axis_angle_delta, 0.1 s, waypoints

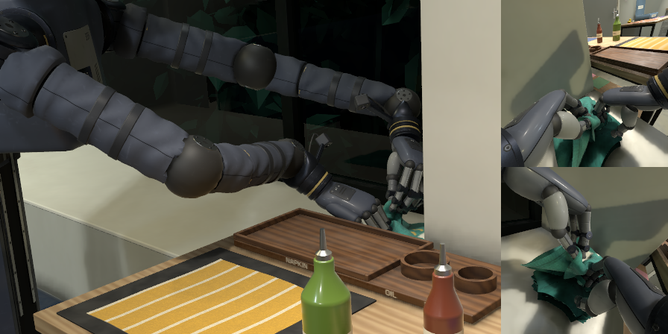R 600 91 85, 25 23 -94, 89 -44 13, 25, tips 15 26 124, 21 67 125, 4 66 125, -13 67 122, -28 69 109. L 641 119 144, -34 -34 -88, -53 84 -12, 0, tips 17 -46 123, 21 -59 127, 4 -54 125, -12 -50 122, -28 -51 110. Base. Camera 645 -1367 652, -17 95 -27, 98 16 -7

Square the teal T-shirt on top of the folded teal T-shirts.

right position: 0.0 0.0 0.4; rotation: -0.17 0.24 -0.96 0.9; gripper: 2.5; thumb: 0.0 0.1 0.0; index: 0.0 0.0 0.0; middle: 0.0 0.0 0.0; ring: 0.0 0.0 0.0; little: 0.0 0.0 0.0
left position: 0.1 -0.1 0.1; thumb: 0.1 -1.0 -0.4; index: 0.0 1.2 -0.5; middle: 0.0 0.4 -0.2; ring: 0.0 -0.1 0.0; little: 0.0 -0.1 0.0
base: 0.0 0.0 0.0
